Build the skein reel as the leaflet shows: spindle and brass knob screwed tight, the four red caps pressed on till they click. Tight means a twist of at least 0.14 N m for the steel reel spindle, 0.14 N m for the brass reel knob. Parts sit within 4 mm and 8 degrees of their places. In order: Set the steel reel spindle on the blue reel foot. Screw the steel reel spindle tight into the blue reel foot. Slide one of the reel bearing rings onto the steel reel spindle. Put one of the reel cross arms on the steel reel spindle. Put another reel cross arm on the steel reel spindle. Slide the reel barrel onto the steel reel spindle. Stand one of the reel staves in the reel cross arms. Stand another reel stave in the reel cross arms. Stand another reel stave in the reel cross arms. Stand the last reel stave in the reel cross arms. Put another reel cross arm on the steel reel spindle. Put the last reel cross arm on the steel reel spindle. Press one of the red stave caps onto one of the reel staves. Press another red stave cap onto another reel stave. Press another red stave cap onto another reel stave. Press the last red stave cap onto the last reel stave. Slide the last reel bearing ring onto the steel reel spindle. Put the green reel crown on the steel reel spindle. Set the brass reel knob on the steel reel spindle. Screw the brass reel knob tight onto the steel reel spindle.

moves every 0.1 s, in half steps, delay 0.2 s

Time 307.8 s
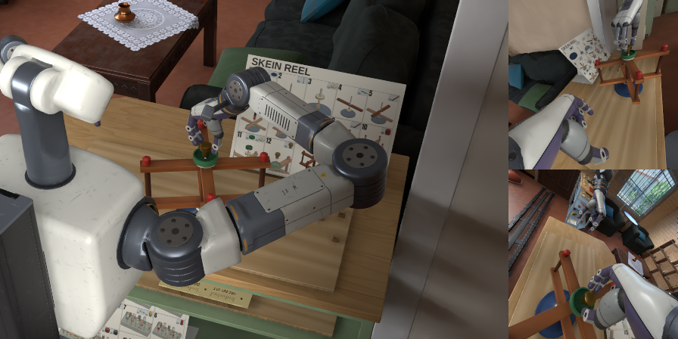C539 R487744567500600499415501552035t515521625i524572625m506572625r490541566l479539559e557702491 L411752590516594470412500453046t515495625i515411626m506457574r490460566l479461559e314728552

R497502499500380500500e447522585
R497500499500382500500
R498500501500404500500e444496571
R500500500499430498500t500506500i500495500m500496500
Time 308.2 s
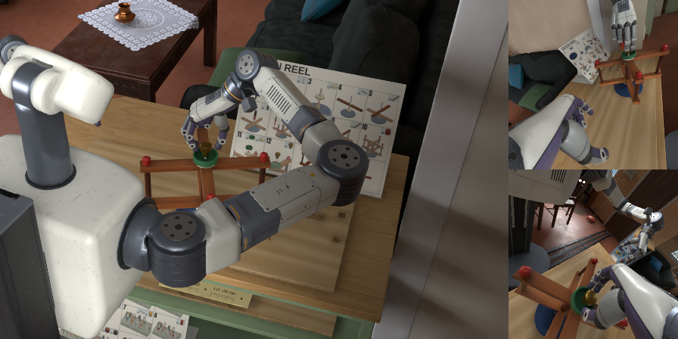C539 R487744566500600501403500476035t515521625i524572625m506572625r490541566l479539559e549708506 L411752590516594470412500453046t515495625i515411626m506457574r490460566l479461559e314728552

R502500499499458498500e470486533
R500500500499478498500t500505500i500495500m500496500
R500500500t500505500i500495500m500496500
Rt500504500i500495500m500496500
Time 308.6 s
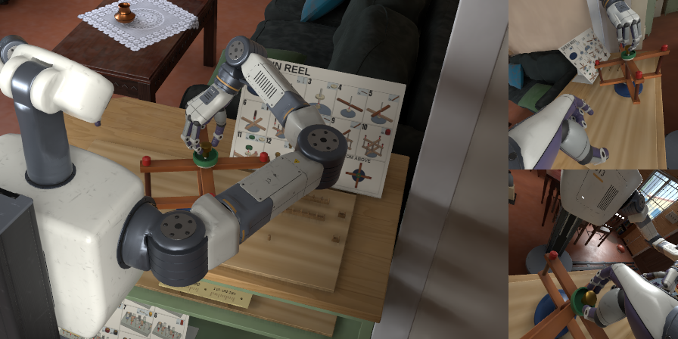C539 R487744566500600500417500444025t515527625i524567625m506568625r490541566l479539559e542707513 L411752590516594470412500453046t515495625i515411626m506457574r490460566l479461559e314728552

Rt499500500i500499500m500496501
Rt500502499i499498499m500501500
Rt501508498i499496499m500498499r500500499l500500499
R501500502500514500500t501513497i499493499m500496498r500500497l500500497
R500500500500534500500t501513496i499493498m500495498l501500497
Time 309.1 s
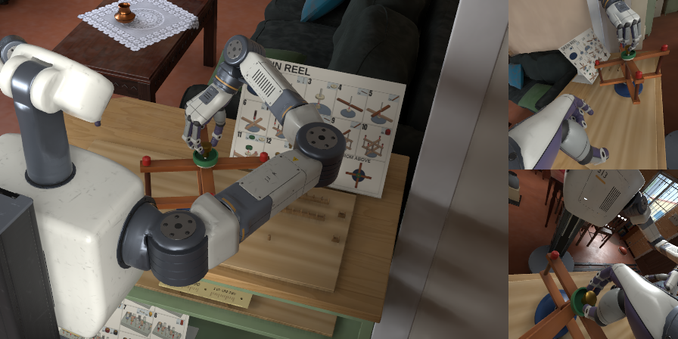C539 R487744566500600500417500444022t515528624i524565625m506566625r490541566l479539559e542707513 L411752590516594470412500453046t515495625i515411626m506457574r490460566l479461559e314728552

R502500499500562500500t501513497i499492498m500494498r500500497
R502500499500588500500r500500497l501501498e554492433
R501500502500604500500l500500498
R501500502500610500500t502514496i498491498m500494498r500500497l500500498
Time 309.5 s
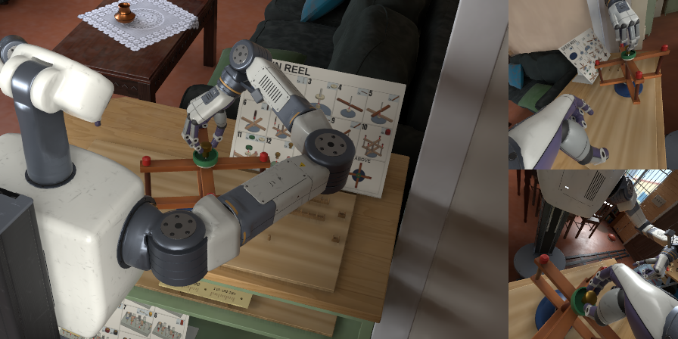C539 R487744566501600499402501479020t514530624i524564626m506565625r490540562l479540556e549707506 L411752590516594470412500453046t515495625i515411626m506457574r490460566l479461559e314728552

R501502502503612501500l500500498e543470422
R501502502503610501500t502514496r500501497l500501498
R501500502501604502500i498491497l500501498e516438447
R501502502501596502500
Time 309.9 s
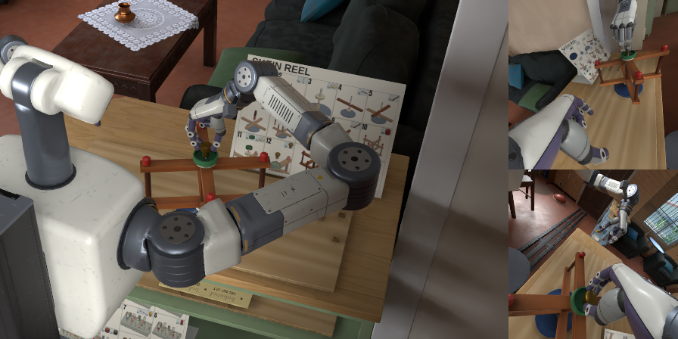C539 R487744566501600500414501551020t515530624i524564626m506565625r490541559l479540553e557701491 L411752590516594470412500453046t515495625i515411626m506457574r490460566l479461559e314728552

R501502502500590500500r500501498l500501498
R501502502500590500500e483446503
R501502502500592500500
R501500502500598500500t502515496r500501499e464446534
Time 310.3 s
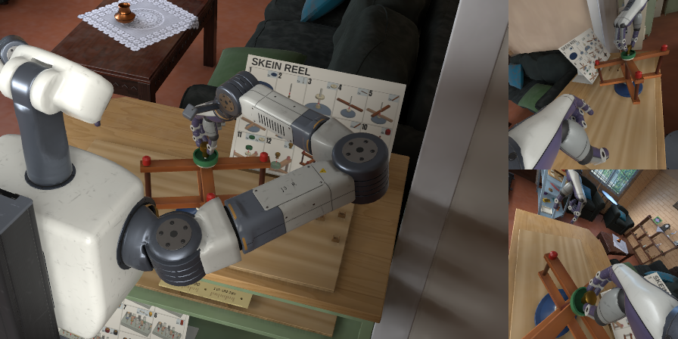C539 R487744566500600499461501592020t515529624i524564626m506565625r490542557l478541551e557689487 L411752590516594470412500453046t515495625i515411626m506457574r490460566l479461559e314728552

R501502502500606500500
R501502502500610500500
R501500502500612500500e426458576
R501500502499612498500
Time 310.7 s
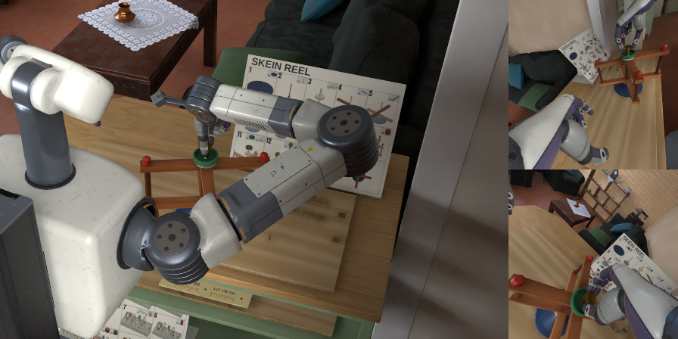C539 R487744566499600500529501596020t515529625i524564626m506564625r490543556l478541551e549680496 L411752590516594470412500453046t515495625i515411626m506457574r490460566l479461559e314728552

R501502502499612498500
R501502502499614498500e419486572
R501500502498612501500e415472557
R501500502498612501500e419476548
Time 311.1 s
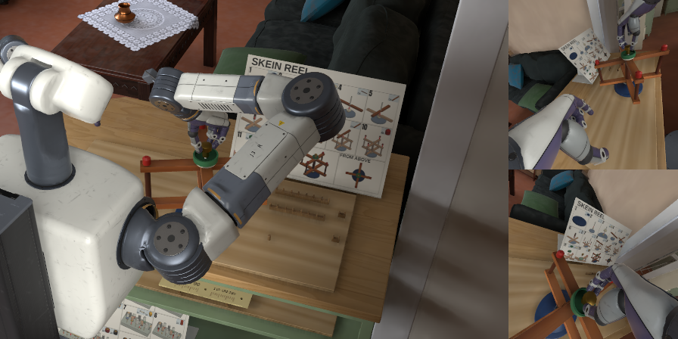C539 R487744566499600501587500549020t515529625i524564625m506564625r490543556l478541551e533675511 L411752590516594470412500453046t515495625i515411626m506457574r490460566l479461559e314728552

R503500501498612501500e426482540
R502502499497600499500e439488530
R503502501498578501500t503515496i499493498e454490519
R500502500500548500500t501507498i500497499m500498499
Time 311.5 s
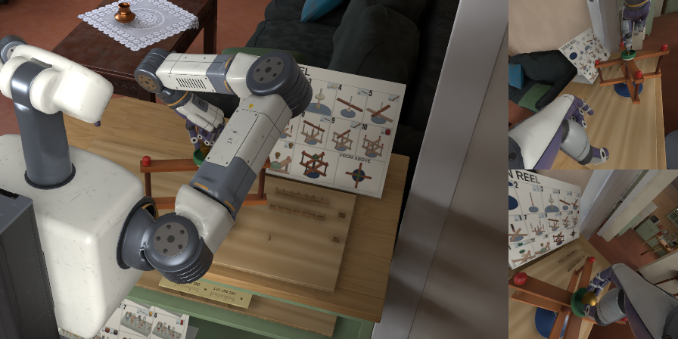C539 R487744566500600501597500477020t514529625i524563625m506564625r490543556l478541551e519671519 L411752590516594470412500453046t515495625i515411626m506457574r490460566l479461559e314728552

R500502500499518503500t500499500i500501500m500501500
R500502500499486503500t501498500i500503500m500502500e500492496
R500502500499460503500t501496500i500505500m500504500
R500502500500430500500t501493500i500508500m500508500r500499502l500499502
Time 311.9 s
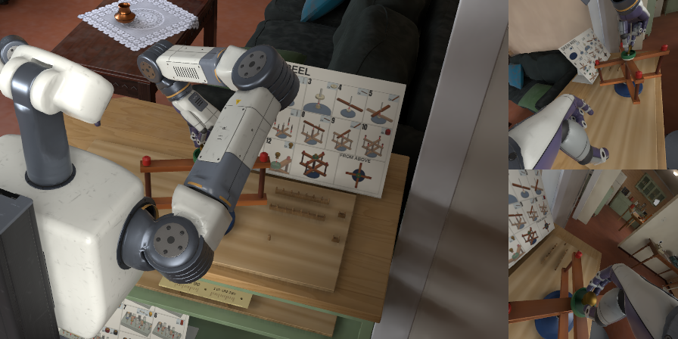C539 R487744566500600501592500461023t514526625i524565625m506565625r490543556l478541551e516670519 L411752590516594470412500453046t515495625i515411626m506457574r490460566l479461559e314728552

R500500500500404500500i500506500m500505500r500499504l500499503
R500500500500388500500t500498500r500497505l501498506e554484453
R499500498500380500500r500499506l500500504
R499500498500380500500l500500502e580500434
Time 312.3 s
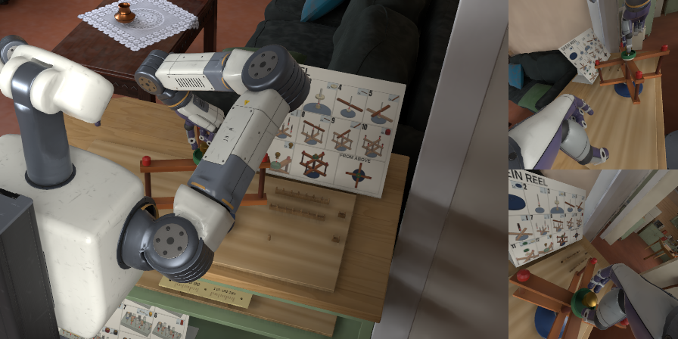C539 R487745567500600500598500519036t515520625i524572625m506572625r490541560l478540554e523667513 L411752590516594470412500453046t515495625i515411626m506457574r490460566l479461559e314728552

R500500500500380500500r500501503l500500502
R500500500501380502500r500500502e592526423
R500500500499380503500r500500502
R502500499501388502500l501500502e578542426
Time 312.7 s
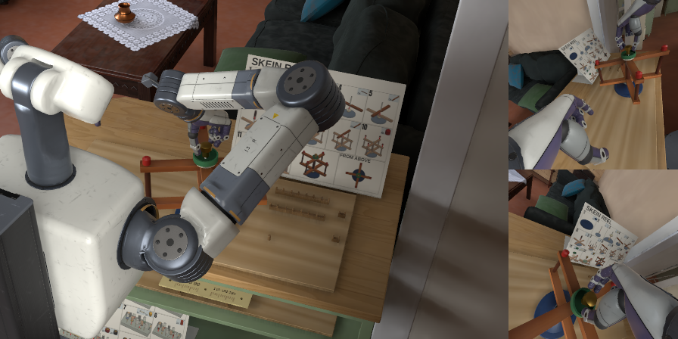C539 R487745567500600500552500586035t515521625i524572625m506572625r490541565l478540558e539669500 L411752590516594470412500453046t515495625i515411626m506457574r490460566l479461559e314728552

R502502499501398502500e557536438
R500500500501406502500
R501498502499412503500
R502498503499416503500
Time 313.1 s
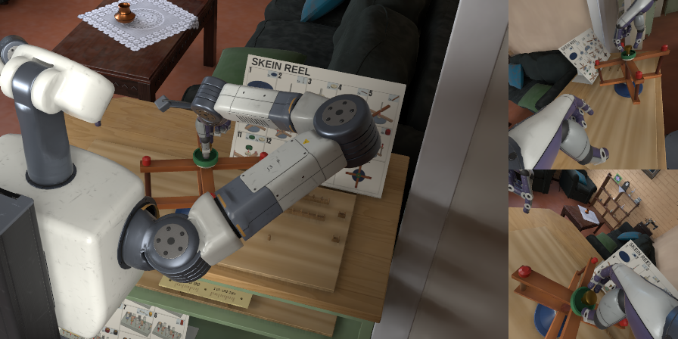C539 R487745566501600499482501598035t515521625i524572625m506572625r490541566l479540559e551676488 L411752590516594470412500453046t515495625i515411626m506457574r490460566l479461559e314728552

R502500503499420503500e529574502
R501502502501416502500e526604517
R501502502501412502500e514614533
R503502501500404500500
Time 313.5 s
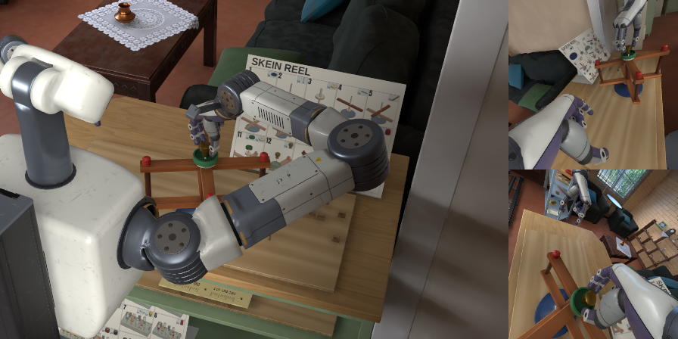C539 R487744566501600499432501573035t515521625i524572625m506572625r490541566l479540559e557690487 L411752590516594470412500453046t515495625i515411626m506457574r490460566l479461559e314728552

R500500500500392500500
R498500501500382500500
R498500501500380500500
R498500501500390500500e440516585
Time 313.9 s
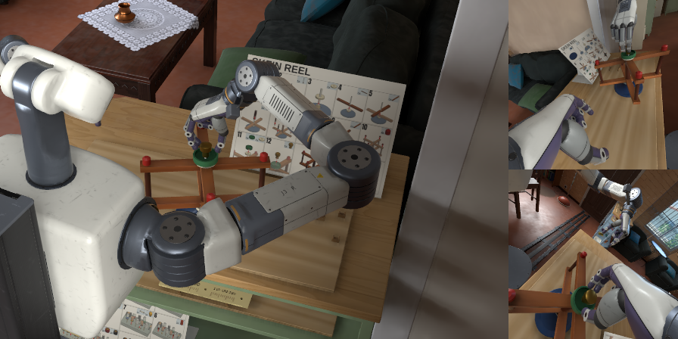C539 R487745566500600500401500511035t515521625i524572625m506572625r490541566l479540559e554704499 L411752590516594470412500453046t515495625i515411626m506457574r490460566l479461559e314728552

R497500499499410498500e447498565
R497500499499438498500t500506500i500495500m500496501e460484543
R500500500499464498500
R501500502499484498500t500506500i500495500m500495500
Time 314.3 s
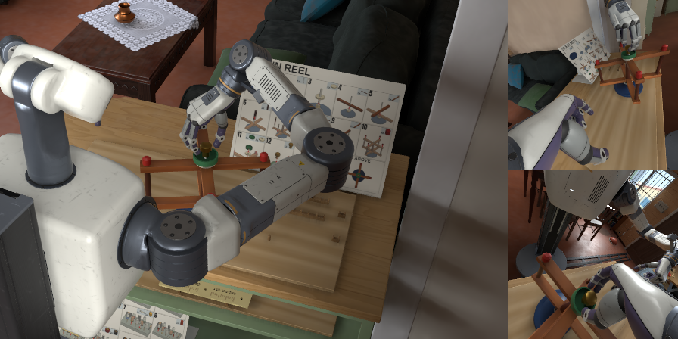C539 R487745566500600500413500450033t515522625i524571625m506571625r490541566l479540559e544706511 L411752590516594470412500453046t515495625i515411626m506457574r490460566l479461559e314728552

Rt500506500i500495500m500494500
Rt500505500i500495500m500494500
R500500500t500501500i500499500m500499500
Rt501506498i499497499m500497498r500500499l500500499
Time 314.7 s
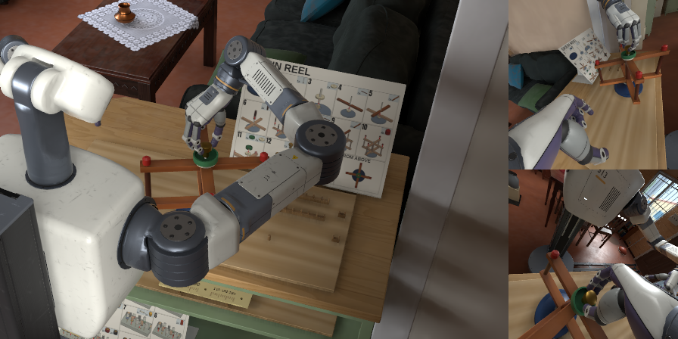C539 R487744566500600500417500444022t515528625i524565626m506565626r490541566l479540559e542705513 L411752590516594470412500453046t515495625i515411626m506457574r490460566l479461559e314728552

R502502499500502500500t501513496i499495498m500495497r500500497l500500497
R500500500500518500500t502516495i499493498m500493497
R500500500500542500500r500500497l501500497
R500500500500572500500i499492498m499492497r500500497e543494450
R499500498500594500500l500500498
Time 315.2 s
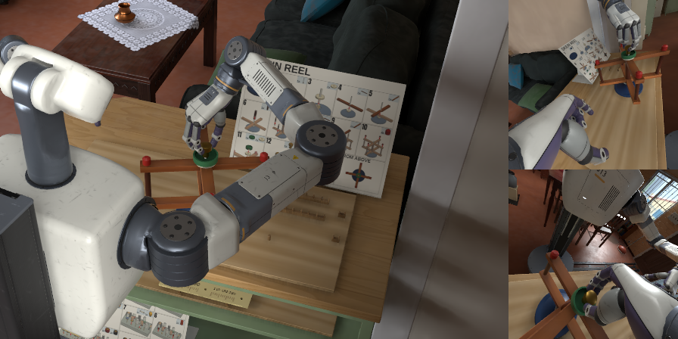C539 R487745567501600500413500451020t515530624i524565625m507565625r490541563l479540557e545705511 L411752590516594470412500453046t515495625i515411626m506457574r490460566l479461559e314728552

R499500498500608500500r500500497l500500498e556482420
R500500500500610500500
R500500500501606502500i498493498m500493498r500501497l500501498e536464429
R500500500503602501500e523446439
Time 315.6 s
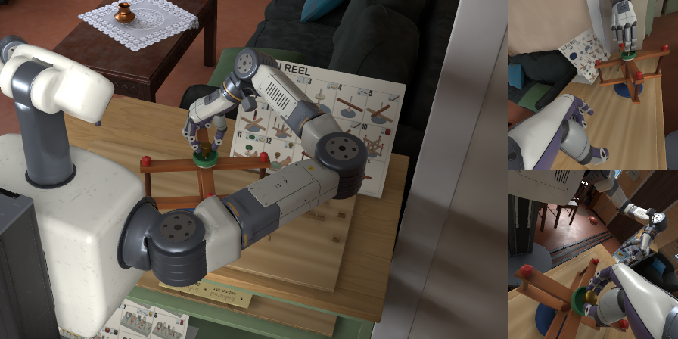C539 R487745566501600499401501512020t515529624i524564625m506564625r490540560l479540554e554702497 L411752590516594470412500453046t515495625i515411626m506457574r490460566l479461559e314728552

R500500500503596501500
R500500500500592500500t501515496r499501498l500501498e498436469
R501500502500588500500
R499500503500588500500e479436500
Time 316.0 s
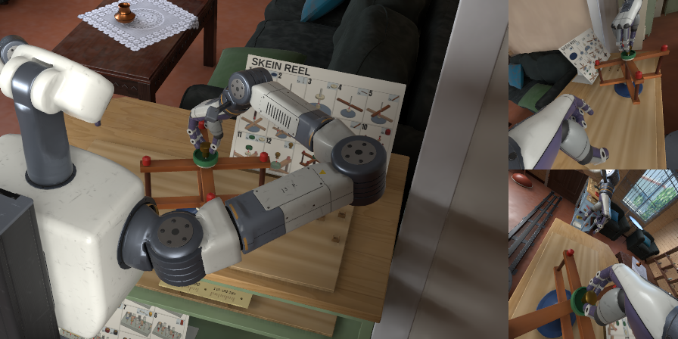C539 R487745566501600500431500572020t515529624i524564625m506564625r490541558l479541552e557691487 L411752590516594470412500453046t515495625i515411626m506457574r490460566l479461559e314728552

R501500502500588500500e471440514
R500500500500594500500
R501500502500602500500
R499500503500610500500e436452566
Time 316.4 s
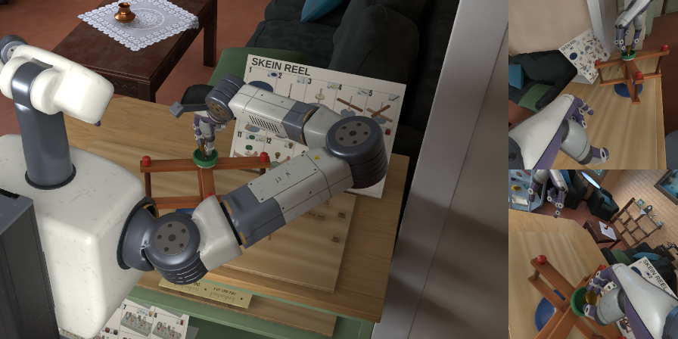C539 R487745566500600499483501599020t515529624i524565625m506564625r490542556l478542551e552680489 L411752590516594470412500453046t515495625i515411626m506457574r490460566l479461559e314728552

R501500502500612500500
R501500502500612500500e417464577
R501502502500614500500
R501502502499612498500e415482569
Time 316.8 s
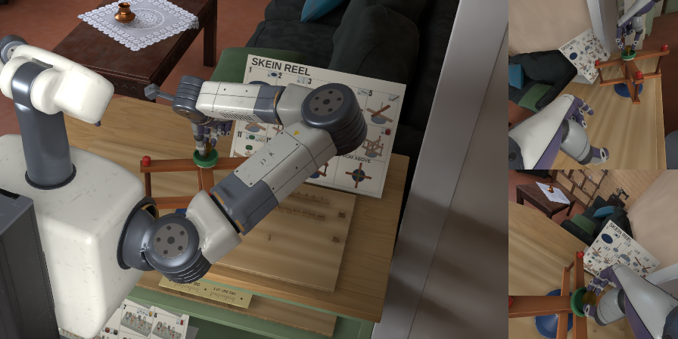C539 R487745566499600500554501584020t515529625i524564625m506564625r490542556l478542551e539672502 L411752590516594470412500453046t515495625i515411626m506457574r490460566l479461559e314728552

R501502502499612498500
R501500502497612499500
R501502502498612501500e443514549
R501502502498600501500e449506536
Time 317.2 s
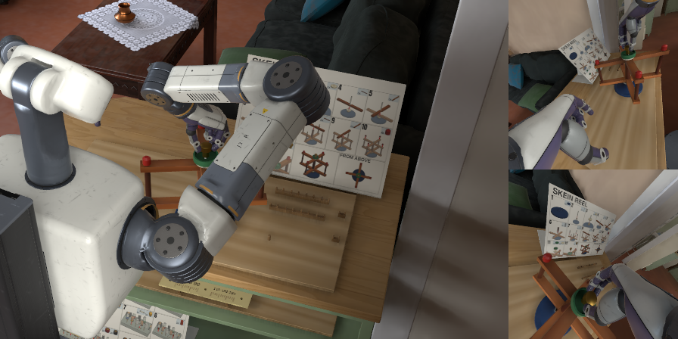C539 R487745566500600501597500524020t514529625i524564625m506564625r490542556l478542551e524671515 L411752590516594470412500453046t515495625i515411626m506457574r490460566l479461559e314728552

R500500500498582501500e455492521
R500502500498552501500t501508498i500497499m500497499
R500502500501520502500t501500500i500499500m500499500
R500502500499488503500t500498500i500502500m500502500
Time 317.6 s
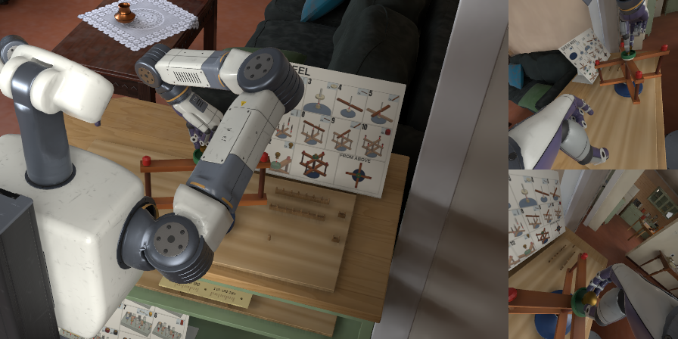C539 R487745566501600500593500462020t514529625i524564625m506564625r490542556l478542551e515670520 L411752590516594470412500453046t515495625i515411626m506457574r490460566l479461559e314728552

R500502500499462503500t500496500i500504500m500504500
R500502500498434501500t501493500i500508500m500508500r500499502l500499501e520484479
R500500500500406500500i500506500r500497503l501497503
R499500498500388500500t501497500r500499506l501498505
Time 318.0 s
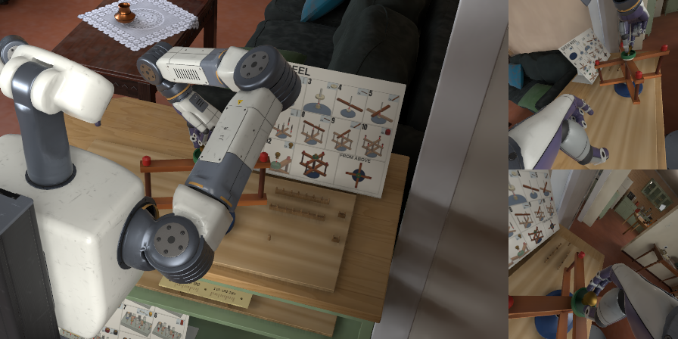C539 R487745566500600500596500473027t514525625i524567625m506567625r490542556l478542551e518669518 L411752590516594470412500453046t515495625i515411626m506457574r490460566l479461559e314728552

R501500497500382500500t501500500m500501500r500500504e569490443
R502500499500380500500r500500503l500500502
R500498500501380502500r500500502l500500502e585510427
R498500501501380502500t500501500r500500502
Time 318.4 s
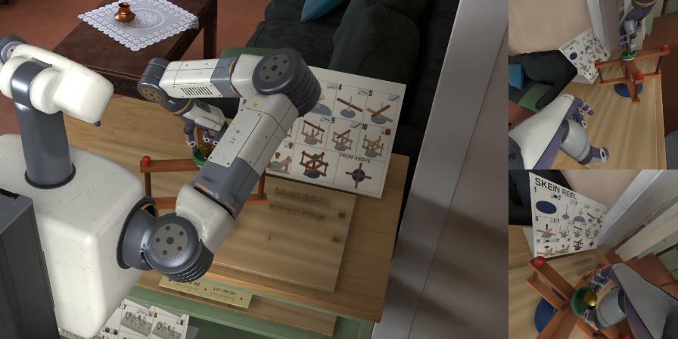C539 R487745566500600500588500547036t515521625i524572625m506572626r490540562l479539556e530667508 L411752590516594470412500453046t515495625i515411626m506457574r490460566l479461559e314728552

R500500500501380502500r500500502e590536419
R502502499501388502500r500500502l500500502
R502500499501396502500r500500502e557532435
R500500500501406502500
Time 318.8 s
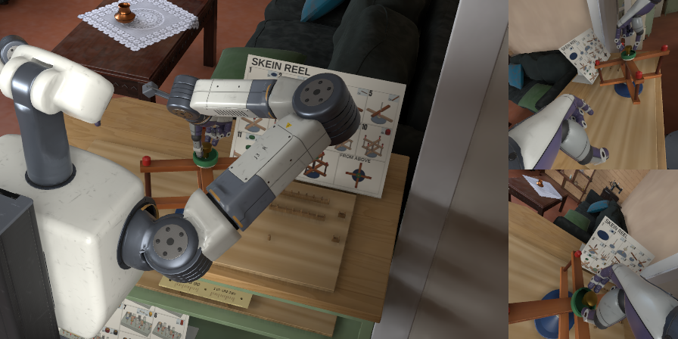C539 R487745566500600499525501597035t515522625i524572625m506572626r490540564l478539557e547673493 L411752590516594470412500453046t515495625i515411626m506457574r490460566l479461559e314728552

R499498503501412502500l501500501
R500500504499418503500
R502500503499420503500e528570500
R501500502499416503500e527600515
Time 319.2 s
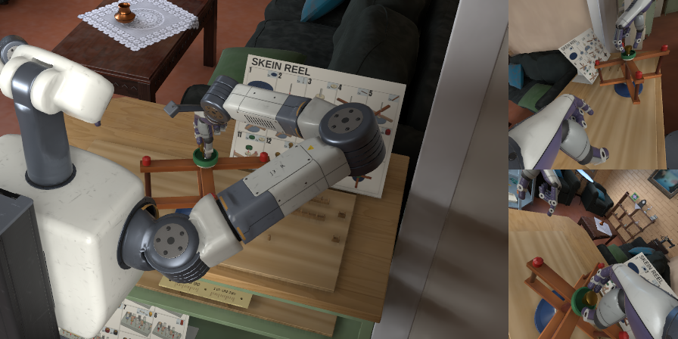C539 R487745566501600500462501592035t515522625i524572625m506572626r490540566l479539559e554681486 L411752590516594470412500453046t515495625i515411626m506457574r490460566l479461559e314728552

R503502501500410500500e517610530
R503502501500404500500
R500502500500394500500
R498500501500386500500
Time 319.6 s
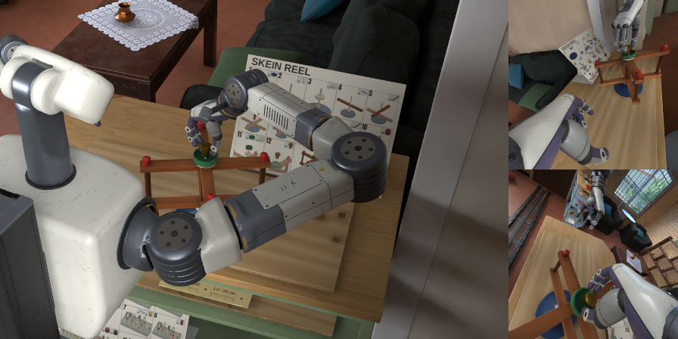C539 R487745566501600500417501556035t515522625i524572625m506572626r490540566l479539559e557699491 L411752590516594470412500453046t515495625i515411626m506457574r490460566l479461559e314728552

R498500501500380500500e446526588
R498500501500386500500
R498500501500408500500
R498500501499434498500t500506500i500496500m500494500
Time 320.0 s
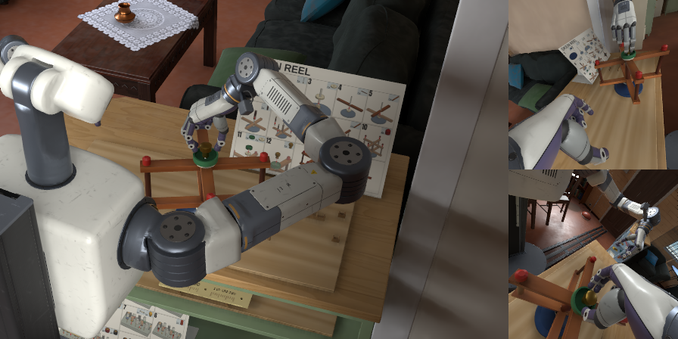C539 R487745566500600500402500482035t515522625i524572625m506572626r490540566l479539559e548705506 L411752590516594470412500453046t515495625i515411626m506457574r490460566l479461559e314728552

R500500500499462498500e473496529
R500500500499482498500t500506500i500496500m500494500
R502500499t500501499i500496500m500494499
Ri500496500m500494499
